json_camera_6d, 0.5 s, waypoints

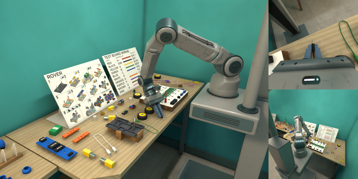R 150 147 1217, 39 91 -16, -78 24 -58, 11. Base. Camera 609, 2 -93 -38
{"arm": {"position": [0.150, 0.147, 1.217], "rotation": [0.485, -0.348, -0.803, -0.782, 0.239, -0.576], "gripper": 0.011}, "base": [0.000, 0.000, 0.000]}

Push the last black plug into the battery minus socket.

{"arm": {"position": [0.151, 0.132, 1.212], "rotation": [0.511, -0.334, -0.792, -0.766, 0.243, -0.596], "gripper": 0.000}, "base": [0.000, 0.000, 0.000]}
